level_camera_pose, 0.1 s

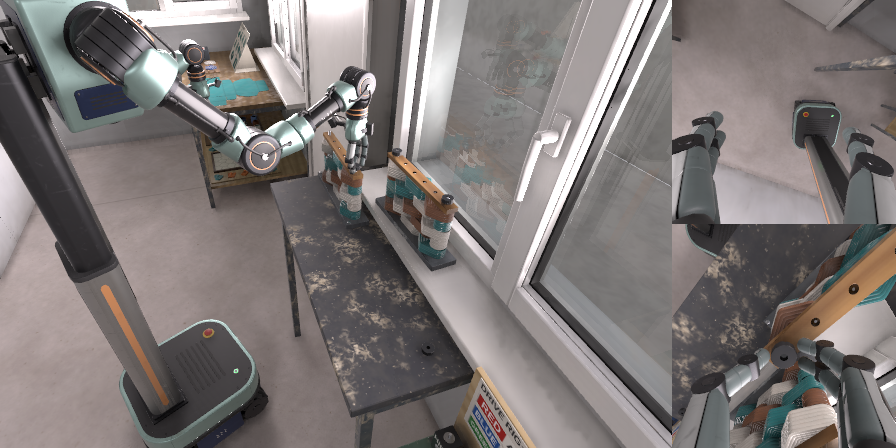R 55 578 999, 1 100 0, 38 0 92, 30, tips 0 -24 146, 12 23 146, -12 23 147. L -478 607 1378, 0 100 0, 65 0 -76, 126, tips 0 75 145, 12 -74 147, -12 -74 147. Base. Camera 782, 0 62 78, 100 0 0
R514645500501600500538500592030t500500500i500500500m500500500 L380652595500600500565500424126t500500500i500500500m500500500 B500500500

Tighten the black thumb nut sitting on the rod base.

R514645500501600500538500592020t500506500i500496501m500495500
